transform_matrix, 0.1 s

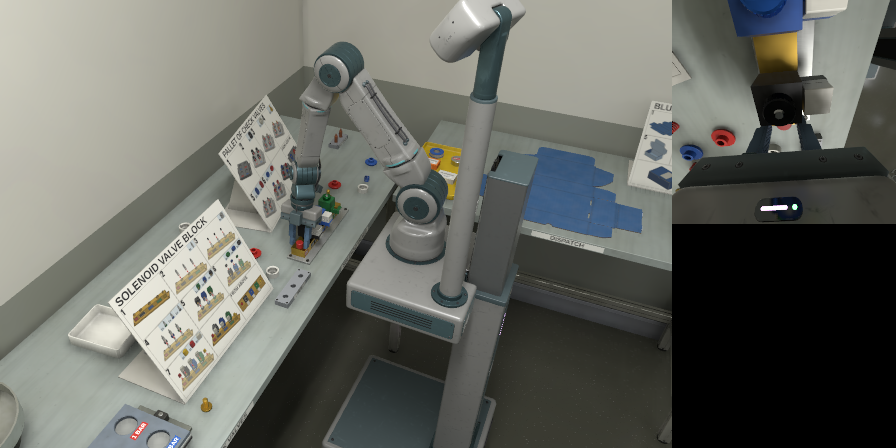R 404 28 52, 0 18 -98, -100 -2 0, 35. Base. Camera -262 1230 1148, 33 -73 -60, -91 -42 1
matrix: 0.025 -1.000 -0.003 0.404 -0.984 -0.025 0.176 0.028 -0.176 -0.001 -0.984 0.052; gripper: 0.035
base: 0.000 0.000 0.000

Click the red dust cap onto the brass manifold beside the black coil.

matrix: 0.025 -1.000 -0.005 0.404 -0.984 -0.025 0.175 0.028 -0.175 0.000 -0.985 0.052; gripper: 0.033
